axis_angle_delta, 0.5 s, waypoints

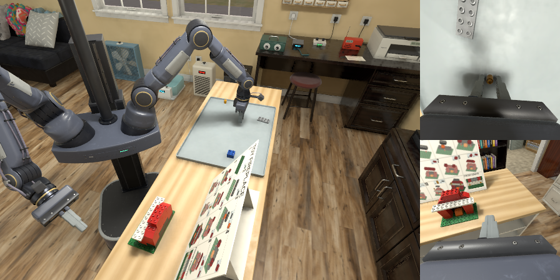R 578 -45 127, 61 59 -53, 69 -72 0, 0. L 95 664 26, 0 0 -100, 81 -59 0, 25. Base. Camera 1012 210 765, -72 22 -66, 29 96 0

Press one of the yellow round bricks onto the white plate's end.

right position: 0.0 0.0 0.0; gripper: 0.1
left position: 0.0 0.0 1.1; gripper: 0.0
base: 0.0 0.0 0.0
